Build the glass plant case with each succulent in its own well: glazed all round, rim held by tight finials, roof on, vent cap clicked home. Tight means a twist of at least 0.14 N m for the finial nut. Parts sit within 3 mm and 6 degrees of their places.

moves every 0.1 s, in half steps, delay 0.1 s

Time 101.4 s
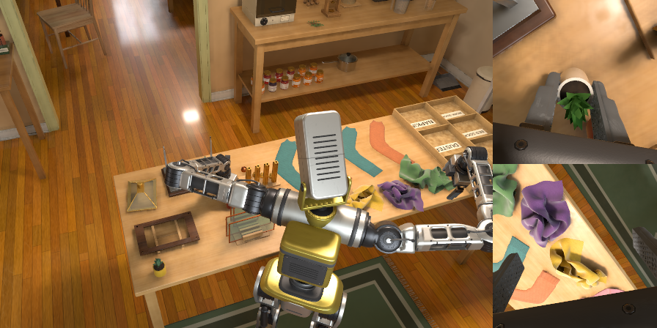C544 R703784522502596529492529405110e693751437 L488853573508598518591500459031e447767511

L428438532500474500500
L405444544500466500500
L394456548500462500500
L388470551500460500500
L385482552500460500500
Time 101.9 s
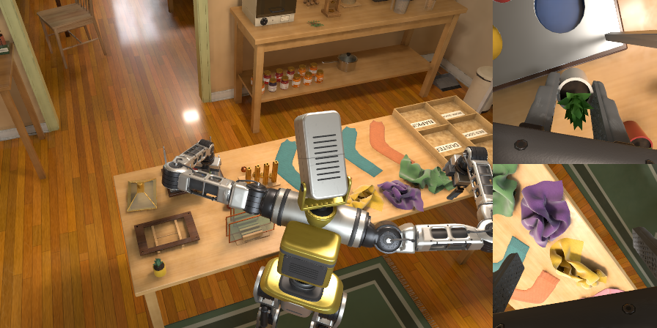C544 R703784522502596529492529405110e693751437 L466840583503598519599500485031e445763507

L385492552500458500500
L386498550502458502500
L388500551502460502500
L392506547500462502500
L415518538500468502500
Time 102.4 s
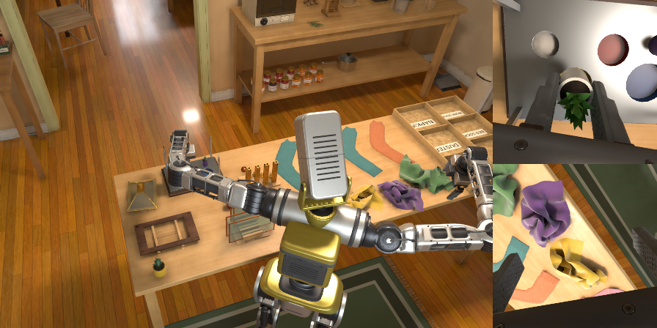C544 R703784522502596529492529405110e693751437 L435838596496598519597499522031e448768515

L453538521502482502500
L484540509
L498526502
hold
hold
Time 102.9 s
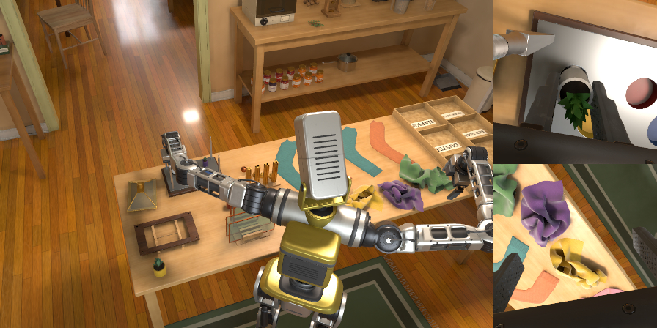C544 R703784522502596529492529405110e693751437 L426845600493598519594500534031e454775523

hold
L500502500
L500506500
L500510500
L500512500498500500500
L500512500
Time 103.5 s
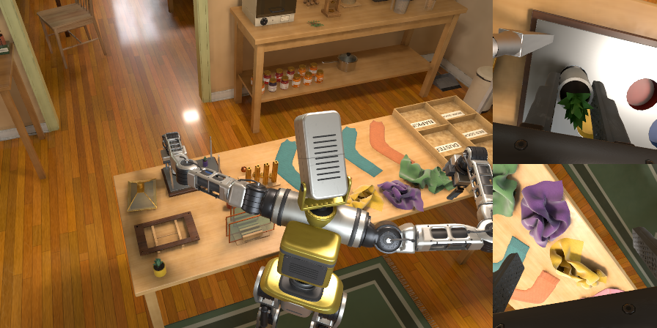C544 R703784522502596529492529405110e693751437 L427846600493598519594500533031e454776524

L502510500
L502512500
L500512500
L500512500
L500510500
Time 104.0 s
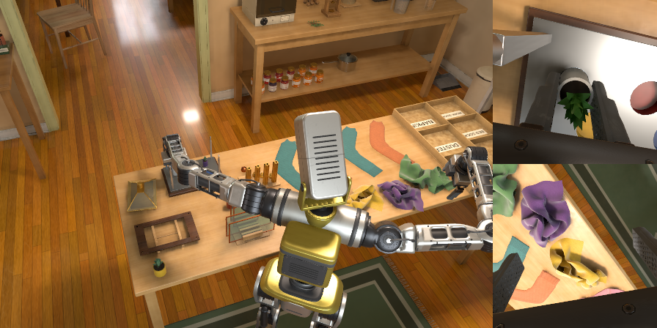C544 R703784522502596529492529405110e693751437 L427850600494598518594500533031e455777525

L500510500
L500508500
hold
hold
R500498502 L500502500500500500500
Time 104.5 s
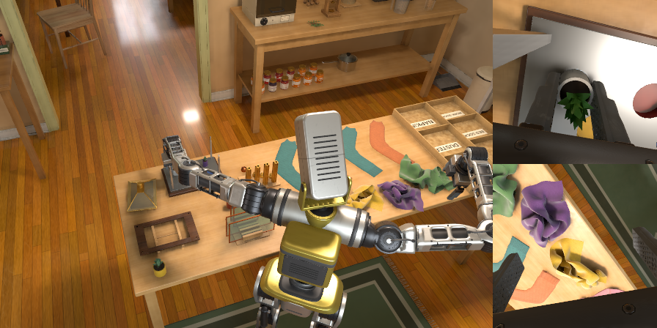C544 R703784522502596529492529405110e693751437 L427851600493598518594500534031e455778525

hold
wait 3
R498498500 L500500500
hold
hold
hold
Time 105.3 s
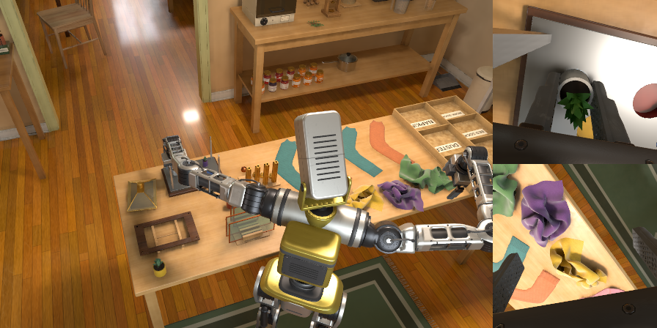C544 R702784522502596529492529405110e693750437 L427851600493598519594500533031e455778525

L500500500500500500528
hold
hold
hold
L500490500
L500468500
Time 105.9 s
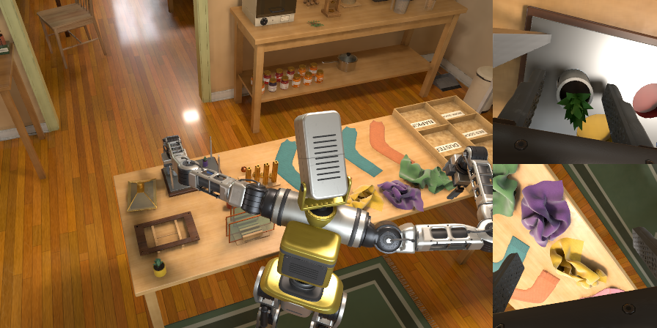C544 R702784522502596529492529405110e693750437 L427851600493598519594500533059e455778525

L500444500
L500426498
L512416492498506500500
L537414477496516499500
L559420461494526499500
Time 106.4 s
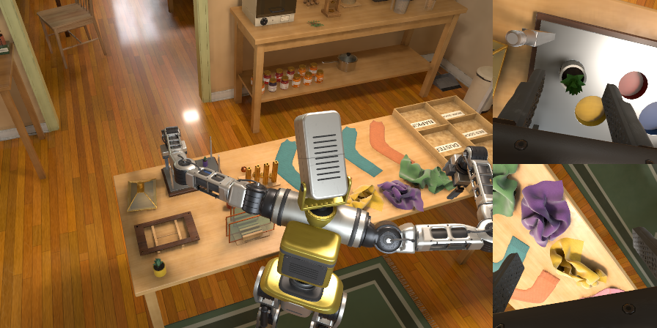C544 R702784522502596529491529405110e693750437 L428836600494598518595500532059e452772521

L574426448494534499500
L585436442492538498500
L594448440490540498500
L599464436490544498500
L601482433490546498500
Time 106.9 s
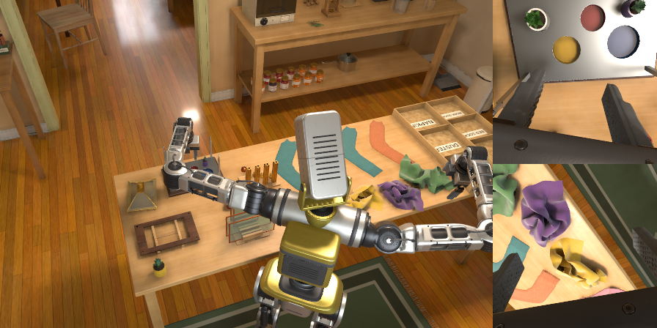C544 R702784522502596529491529405110e693750437 L447817587498599514600501503059e445762507

L602500431490546500500
L601520433490544500500e494496478
L597538434490544500500
L590556441492540500500
L581574445492536500500
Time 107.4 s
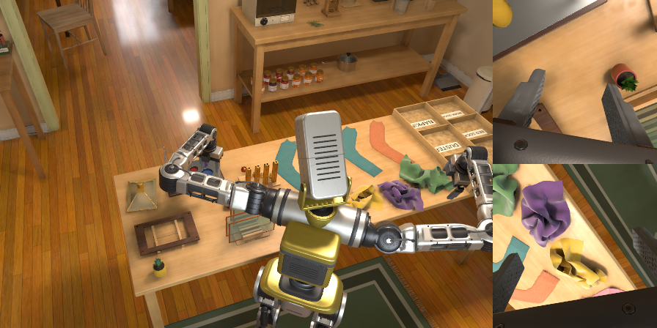C544 R703784522502596529492529405110e693750437 L473818569501600506593501463059e444758500

L574582450494534501500
L564576456496530501500
L550560465496522501500
L533540478496514501500
L515520489
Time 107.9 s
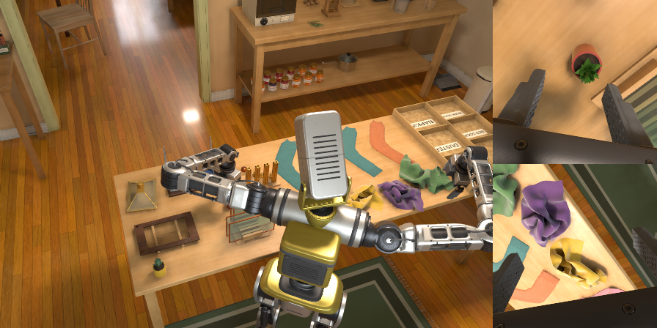C544 R702784522502596529492529405110e693750437 L491837557500600501579500438059e445761505

L505506497500502500500
hold
hold
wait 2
L498500502
hold
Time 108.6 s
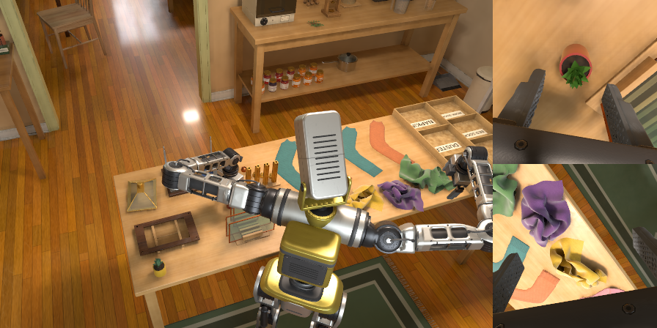C544 R702784522502596529492529405110e693750437 L493840556500600500577500436059e445762507

hold
hold
L502522500
L502542498
L502556498
L502556500
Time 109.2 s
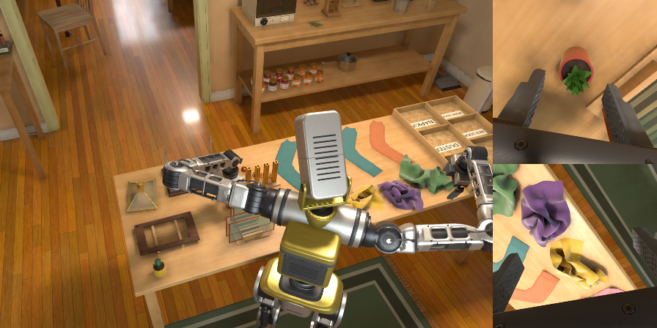C544 R703784522502596529491529405110e693751437 L493844556500600500577500436059e446764508

L500548500
L500534500
L500518500
hold
hold
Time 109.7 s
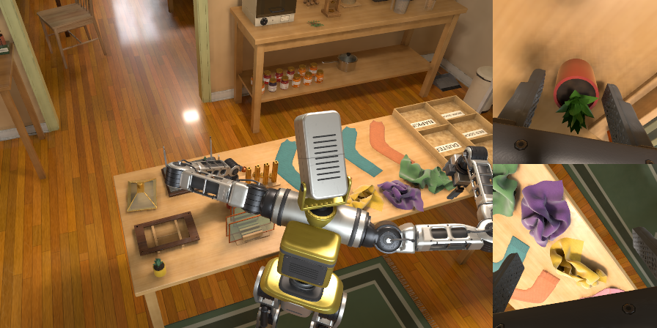C544 R702784522502596529492529405110e693750437 L493855556500600500577500436059e447767512

hold
L500500500
L500500500500500500460
L500500500500500500460
L500500500500500500460
L500500500500500500490
L500496500500500500490
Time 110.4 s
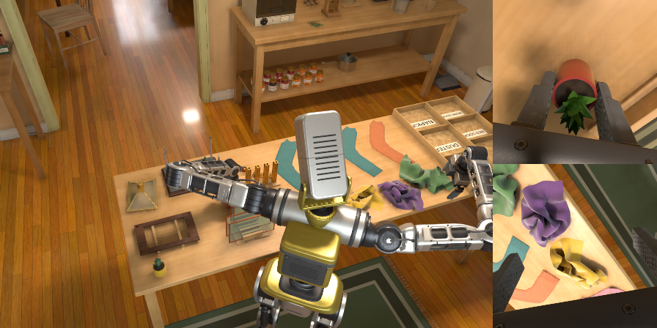C544 R702784522502596529492529405110e693750437 L494855556500600500577500436039e447767512

L495478505500500500490
L487454516
L470436537
L452428556
L439432567
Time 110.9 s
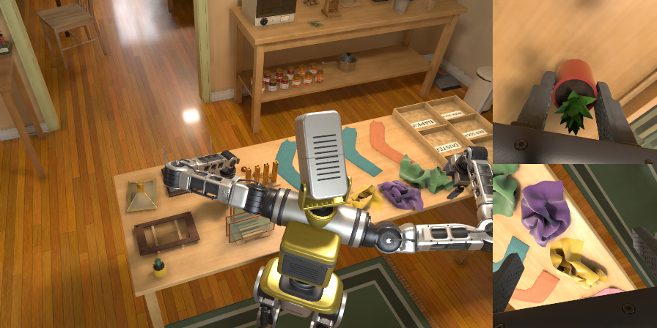C544 R703784522502596529492529405110e693750437 L489845561500600500577500436039e446764509

L434440572
L431456580
L428474585
L423490586
L423500588502502502500
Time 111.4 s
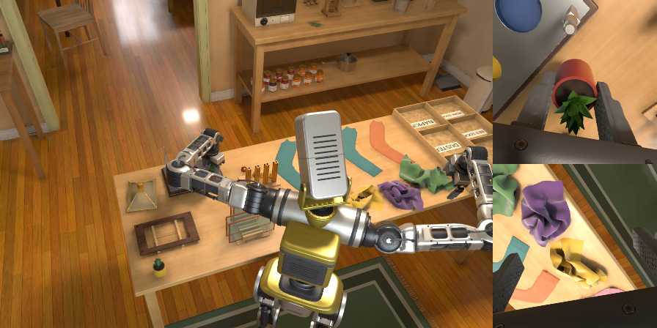C544 R703784522502596529492529405110e693751437 L473833579501600499577499436039e447766513

L423510588
L426520585e547532571
L436526573
L449530561
L460536545502500502500
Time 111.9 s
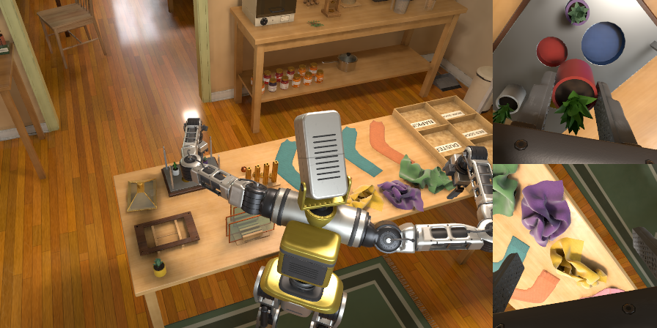C544 R702784522502596529492529405110e693750437 L452837602501600499576499435039e458775529

L476542526
L490542510
L495528503
hold
hold
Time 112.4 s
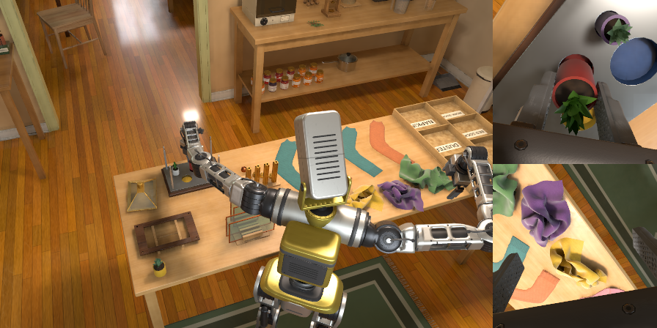C544 R702784522502596529492529405110e693750437 L448845607500600500576500435039e467780538

hold
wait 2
L502504500
L502510498
L502512498
L502510500
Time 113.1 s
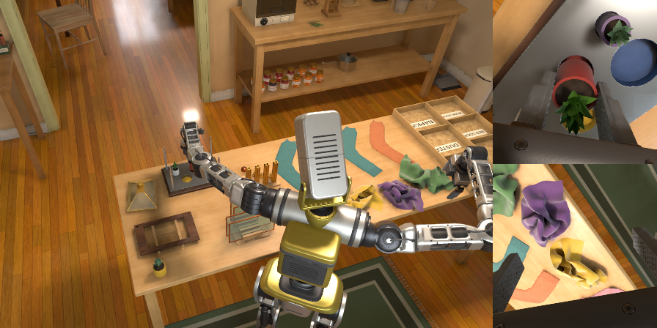C544 R703784522502596529491529405110e693750437 L448846607500600500576500435039e467780538

L502510500
L500512500
L498512500
L500512500
L500510500
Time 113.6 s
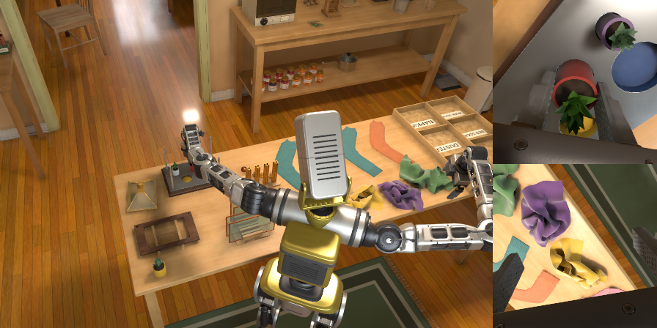C544 R702784522502596529492529405110e693750437 L448850607500600500576500435039e468782539

L500510500
hold
hold
hold
R500496500 L500500500
hold
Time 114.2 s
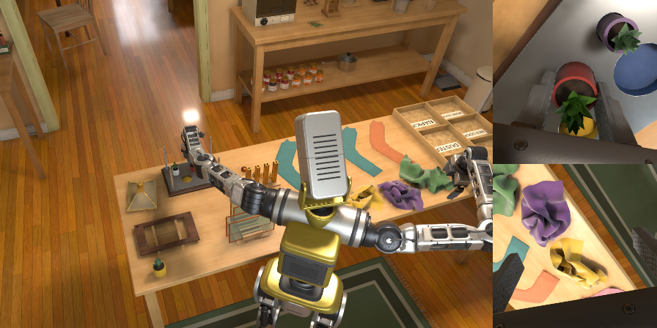C544 R703784522502596529492529405110e693750437 L448851607500600500576500435039e469782539

hold
hold
L500500500500500500527
hold
hold
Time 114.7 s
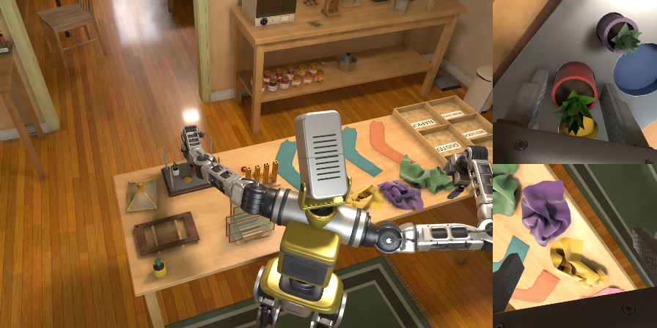C544 R703783522502596529491529405110e693750437 L448851607500600500576500435065e469782539

hold
hold
L500498500e506506501
Le508514502
Le506516501
L500500500500500500500e508520500
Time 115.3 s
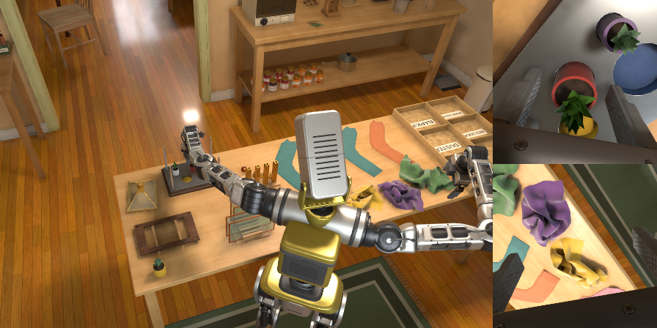C544 R703783522502596529492529405110e693750437 L448851607500600500576500435066e470783539

Le510526500
hold
Le508516502
hold
L500500500e512516502
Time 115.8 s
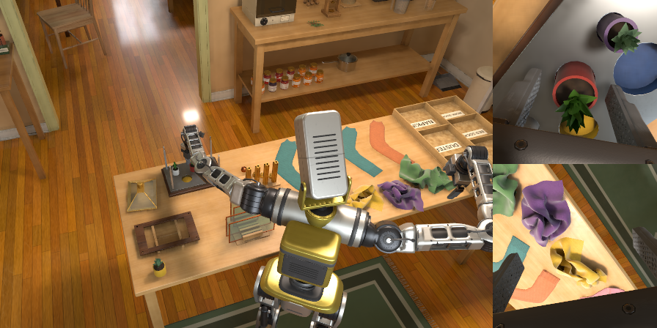C544 R703783522502596529492529405110e693750437 L448851607500600500576500435066e471787539

Le513516505
Le515516505
hold
Le513512505
hold
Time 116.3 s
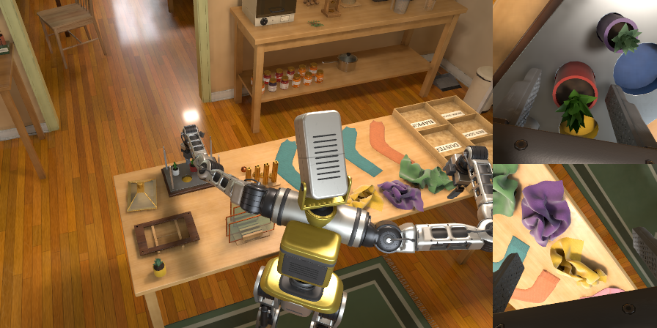C544 R703783522502596529491529405110e693750437 L448851607500600500576500435066e474791540

Le517512508
Le519510508
Le521510508
hold
Le516504509
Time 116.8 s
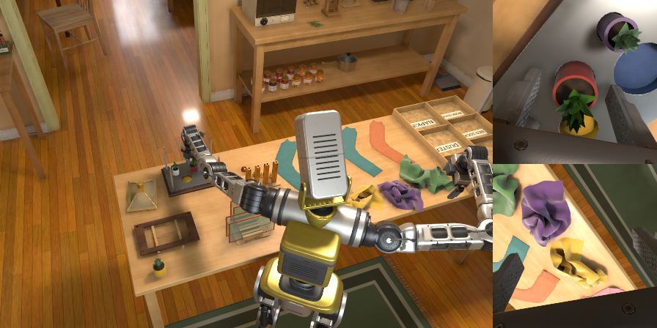C544 R703783522502596529492529405110e693750437 L448851607500600500576500435066e479794542

Le520504510
Le520502510
Le518500510
Le518500510
Le518498510
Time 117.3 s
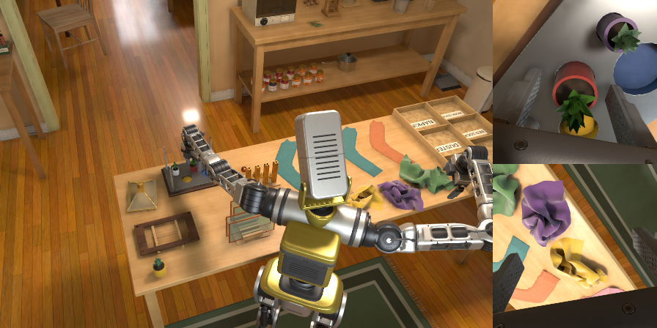C544 R703783522502596529492529405110e693750437 L448851607500600500576500435066e483794544

Le516496511
L500488500
L502466500
L499440496e513494509
L500420492500498500500
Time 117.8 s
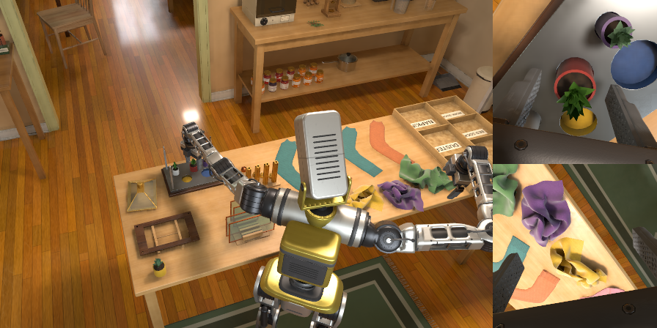C544 R703784522502596529491529405110e693750437 L448848607500600500576500435066e487794546

L496418479498494500500
L492436460498490502500
L490452447498488502500
L489456445498488502500e531514506
L486450436498486502500e561486529
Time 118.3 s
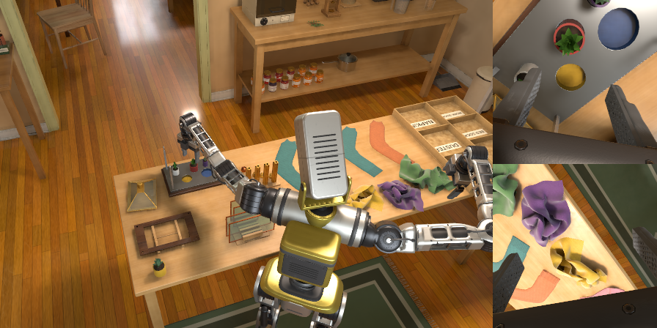C544 R702783522502596529492529405110e693750437 L446828598499600499581500441066e490797546

L488448426496484501500e570466537
L487444416494482501500e559454532
L483440405493480503500e543448527
L481442394493476503500e531450520
L480450388493474503500e514460513
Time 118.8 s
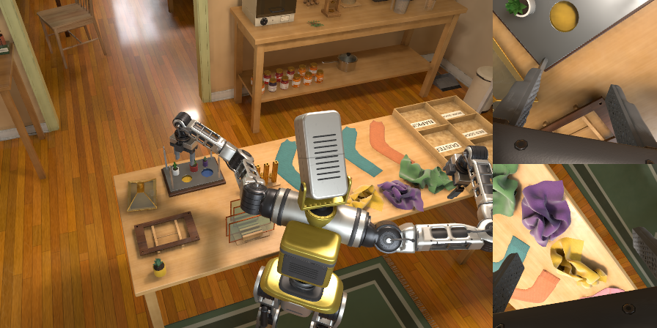C544 R702783522502596529492529405110e693750437 L442813576498600497589500455066e504789553

L479462383493474503500e498472508
L476476379493474503500e485486501
L476488377492472500500e474498497
L477494375492472500500e465504493
L475498374493472503500e464488495
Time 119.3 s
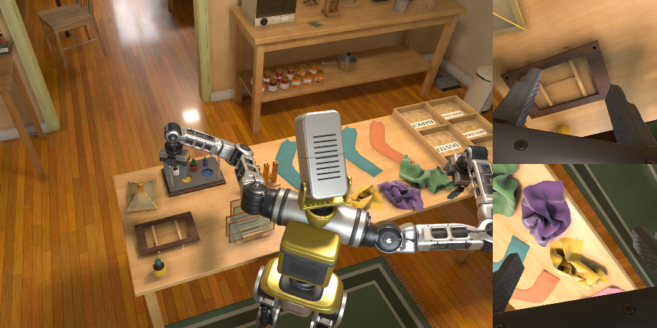C544 R703784522502596529491529405110e693750437 L437806545499600492598499479066e504783555

L475502374493472503500e462474496
L476510377494472501500e462454498
L476522379492472500500e460438498
L477538381492474500500e451456490
L480554388494476501500e443490480
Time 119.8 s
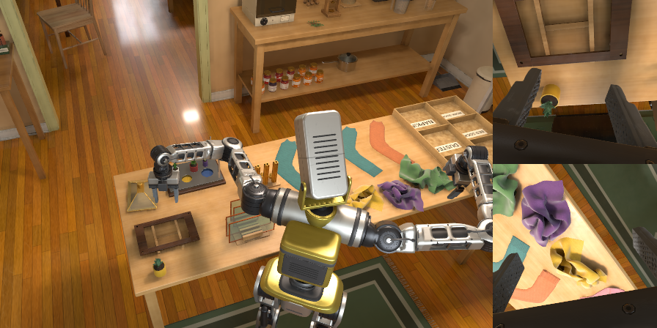C544 R703783522502596529492529405110e693750437 L432809513501599487600499504066e493774554

L479564394494476501500e440500474
L478570398494478501500e437504469
L480574400494478501500
L481574402494478501500
L483566413496480501500
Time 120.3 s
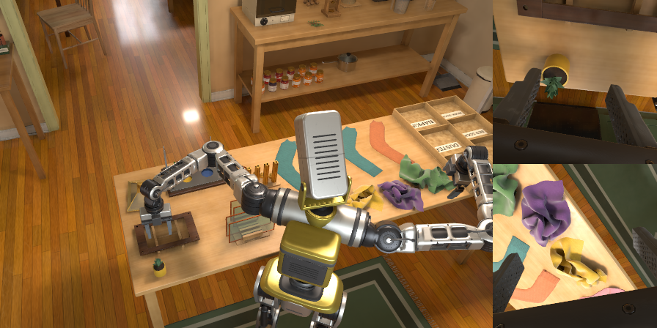C544 R703783522502596529492529405110e693750437 L427827485506598483597499525066e477773547

L485552432496486501500
L489534455496492501500
L494514480498496502500
hold
hold
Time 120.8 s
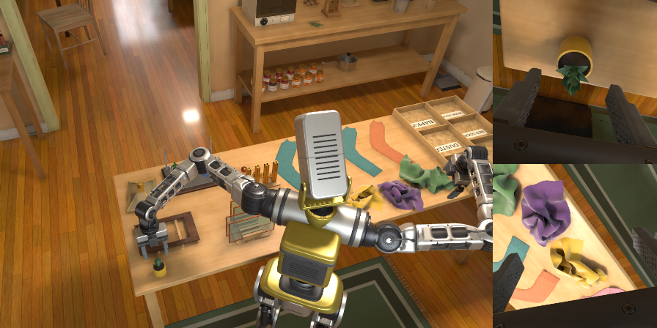C544 R703783522502596529491529405110e693750437 L425837472507598482594499534066e466774538

hold
hold
hold
L498502500
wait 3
L503524495
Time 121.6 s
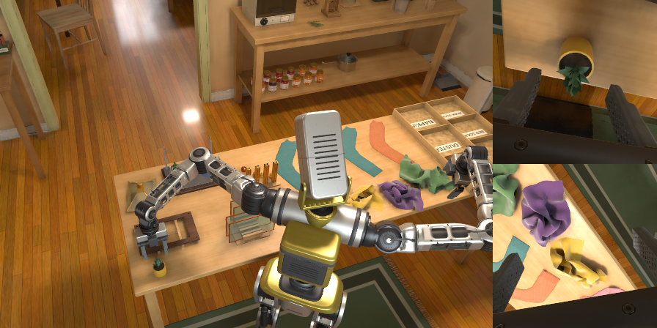C544 R703783522502596529492529405110e693750437 L425837472507598481594500534066e466774538

L504550491
L504564489
L505564487
L504556489
L504542493
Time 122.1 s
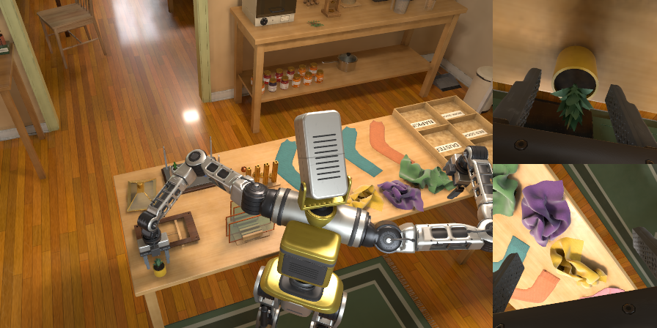C544 R703783522502596529492529405110e693750437 L426851470507598482594499534066e463775536

L503522496
hold
L500500500
L500500500
L500500500500500500460
L500500500500500500460
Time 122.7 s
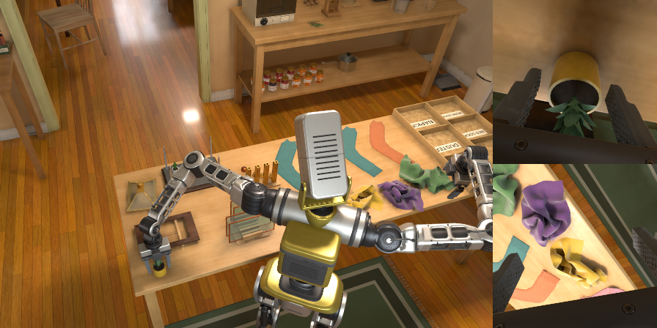C544 R703783522502596529492529405110e693750437 L426855469507598481594500534066e462775534

L500500500500500500460
L500500500500500500490
L500496502500500500490
L500476508500502500490
L502452519500504500500
L506430540500508500500
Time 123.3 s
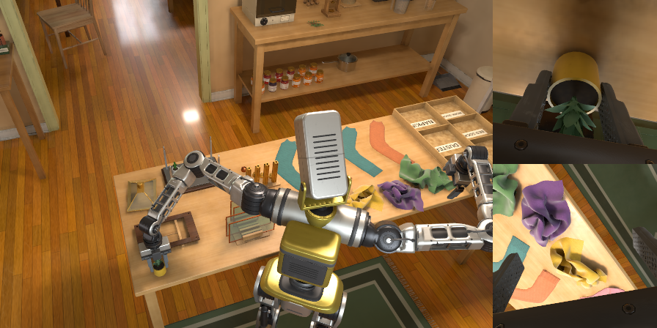C544 R702783522502596529492529405110e693750437 L426853470507598481594500534047e463775535

L510416561500512500500
L509410575500514500500
L509408577500514500500
L509408575500514498500
L511410576500514498500
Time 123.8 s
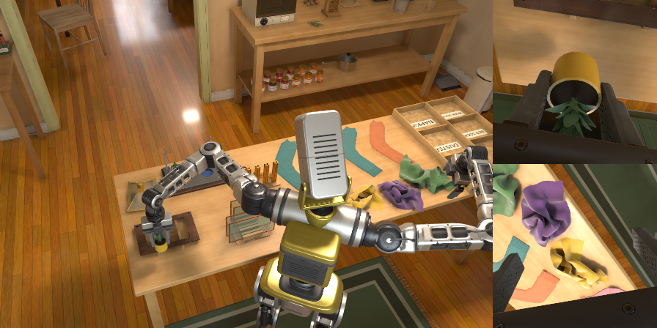C544 R703783522502596529491529405110e693750437 L428832485504598480597501524047e477773547

L510416584500516498500
L510426590500516500500
L512442600500518500500
L515458609500520500500
L513476615500522498500
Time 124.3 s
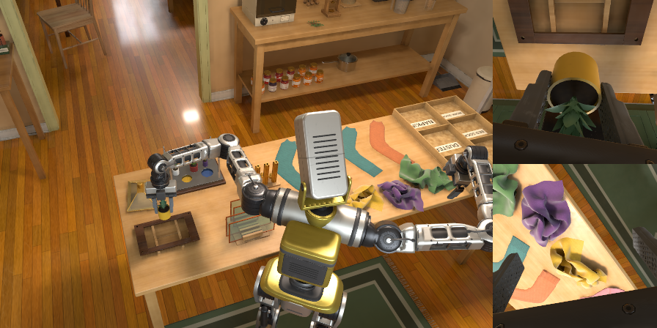C544 R703783522502596529492529405110e693750437 L431811508501598480600500509047e492769554

L513490617500522498500
L513498617502522500500
L515500617502522500500
L515500617502522500500
L514500619500522500500
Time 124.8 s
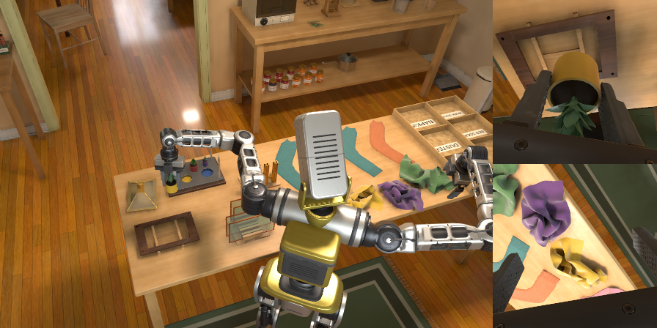C544 R703783522502596529492529405110e693750437 L435808539498598480599500489047e506768557

L514500619500522500500
L514500619502522500500
L513500617502524500500
L513506615502522500500
L511532604502520500500
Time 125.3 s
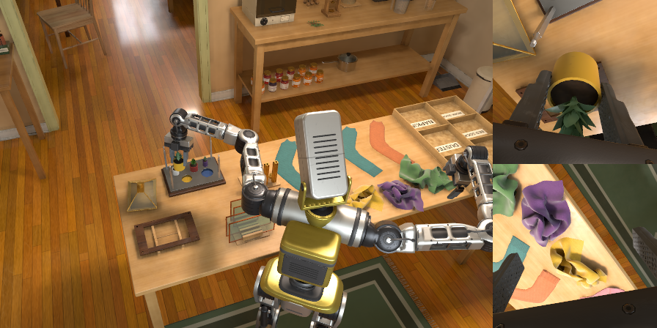C544 R703783522502596529492529405110e693750437 L438808571494598480595500469047e509766558

L508560589502516500500
L505590558502510500500
L501608527502506498500
L499614506
L496606499e487548491
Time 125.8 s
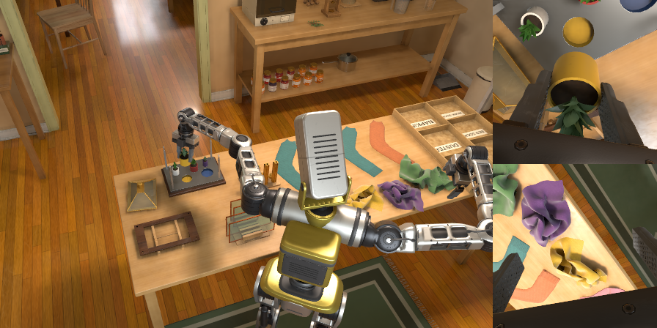C544 R703783522502596529492529405110e693750437 L441822590491598481590500457047e503774557

L498584498e489536492
L498560498e491528492
L500530500e497516495
L500510500e498504500
hold
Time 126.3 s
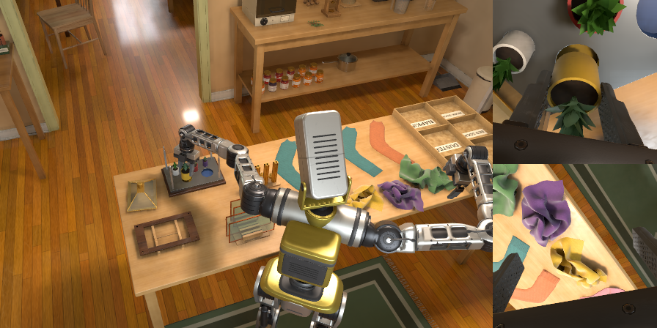C544 R703783522502596529492529405110e693750437 L441845590492598482590500457047e500783554

hold
hold
L502504500
L502508500
L502512500
L502512500
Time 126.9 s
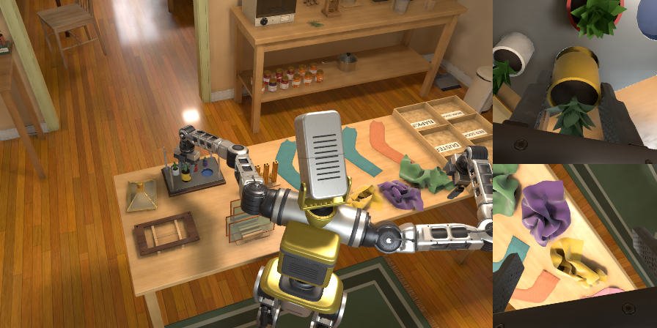C544 R703783522502596529491529405110e693750437 L441846591492598482590500457047e500783554

L500512500
L500510500
L500510500
L500510500
L500510500
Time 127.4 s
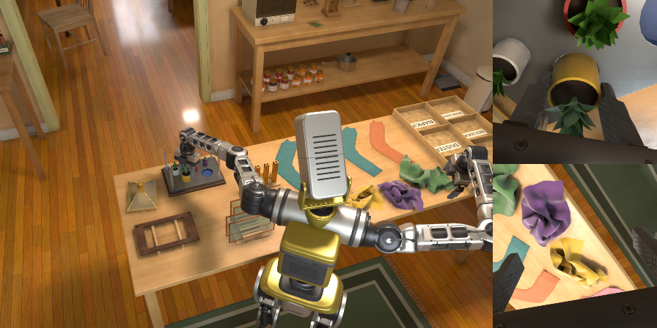C544 R703783522502596529492529405110e693750437 L441849591492598482590500457047e500785554

L500510500
L500508500
hold
hold
R500498502 L500500500
hold
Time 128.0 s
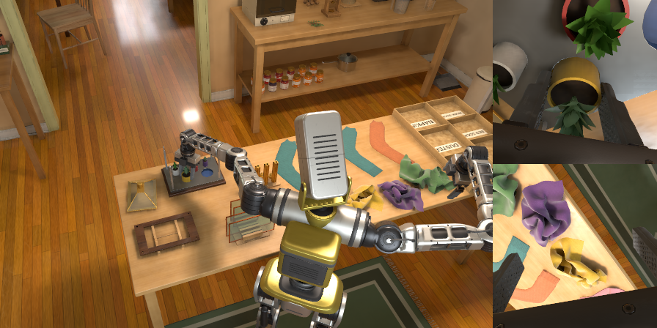C544 R703783522502596529492529405110e693750437 L441851591492598482590500457047e499786553

hold
hold
L500500500500500500518
hold
hold
hold
